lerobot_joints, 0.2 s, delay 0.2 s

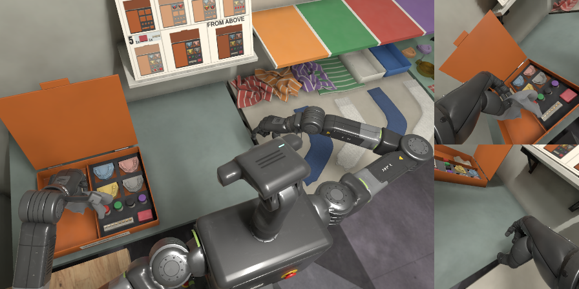R joints 87 83 -84 134 -94 45 -166, 366 -209 938, -1 17 -98, 76 64 11, 28, tips 15 17 124, 15 76 126, 6 43 74, -10 40 66, -22 40 59. L joints 121 107 -85 129 97 -81 11, 311 409 1050, 2 -1 -100, -97 23 -2, 1, tips 14 -40 123, 21 -56 125, 5 -56 125, -13 -51 122, -28 -53 109. Torso joints 250. Base. Camera -114 215 1901, 46 -23 -86, -34 -94 7
{"right_j1.pos": 86.7, "right_j2.pos": 82.6, "right_j3.pos": -84.4, "right_j4.pos": 133.9, "right_j5.pos": -94.0, "right_j6.pos": 45.4, "right_j7.pos": -165.8, "right_grip.pos": 29, "right_thumb_x.pos": 14.6, "right_thumb_y.pos": 17.1, "right_thumb_z.pos": 124.0, "right_index_x.pos": 15.5, "right_index_y.pos": 76.3, "right_index_z.pos": 125.6, "right_middle_x.pos": 5.9, "right_middle_y.pos": 43.4, "right_middle_z.pos": 74.4, "right_ring_x.pos": -9.9, "right_ring_y.pos": 40.1, "right_ring_z.pos": 65.7, "right_little_x.pos": -21.7, "right_little_y.pos": 39.6, "right_little_z.pos": 59.0, "left_j1.pos": 120.8, "left_j2.pos": 107.2, "left_j3.pos": -84.7, "left_j4.pos": 129.0, "left_j5.pos": 96.7, "left_j6.pos": -80.8, "left_j7.pos": 10.7, "left_grip.pos": 1, "left_thumb_x.pos": 14.1, "left_thumb_y.pos": -40.5, "left_thumb_z.pos": 123.0, "left_index_x.pos": 21.4, "left_index_y.pos": -55.9, "left_index_z.pos": 125.1, "left_middle_x.pos": 4.5, "left_middle_y.pos": -56.3, "left_middle_z.pos": 124.9, "left_ring_x.pos": -12.9, "left_ring_y.pos": -50.8, "left_ring_z.pos": 121.6, "left_little_x.pos": -27.6, "left_little_y.pos": -53.2, "left_little_z.pos": 109.1, "t1.pos": 250.5, "forward.pos": 0.0, "left.pos": 0.0, "turn_left.pos": 0.0}

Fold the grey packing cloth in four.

{"right_j1.pos": 87.2, "right_j2.pos": 82.7, "right_j3.pos": -84.0, "right_j4.pos": 134.1, "right_j5.pos": -93.6, "right_j6.pos": 45.9, "right_j7.pos": -165.7, "right_grip.pos": 29, "right_thumb_x.pos": 14.6, "right_thumb_y.pos": 17.1, "right_thumb_z.pos": 124.0, "right_index_x.pos": 15.1, "right_index_y.pos": 76.1, "right_index_z.pos": 125.5, "right_middle_x.pos": 5.7, "right_middle_y.pos": 43.8, "right_middle_z.pos": 74.0, "right_ring_x.pos": -9.9, "right_ring_y.pos": 40.0, "right_ring_z.pos": 65.7, "right_little_x.pos": -21.2, "right_little_y.pos": 39.8, "right_little_z.pos": 58.6, "left_j1.pos": 121.0, "left_j2.pos": 114.0, "left_j3.pos": -81.3, "left_j4.pos": 126.7, "left_j5.pos": 96.1, "left_j6.pos": -88.0, "left_j7.pos": 8.8, "left_grip.pos": 0, "left_thumb_x.pos": 16.9, "left_thumb_y.pos": -53.6, "left_thumb_z.pos": 117.5, "left_index_x.pos": 20.6, "left_index_y.pos": -46.6, "left_index_z.pos": 121.6, "left_middle_x.pos": 4.6, "left_middle_y.pos": -51.3, "left_middle_z.pos": 122.7, "left_ring_x.pos": -12.8, "left_ring_y.pos": -51.4, "left_ring_z.pos": 121.6, "left_little_x.pos": -27.5, "left_little_y.pos": -53.8, "left_little_z.pos": 109.1, "t1.pos": 247.5, "forward.pos": 0.1, "left.pos": 0.0, "turn_left.pos": 0.0}
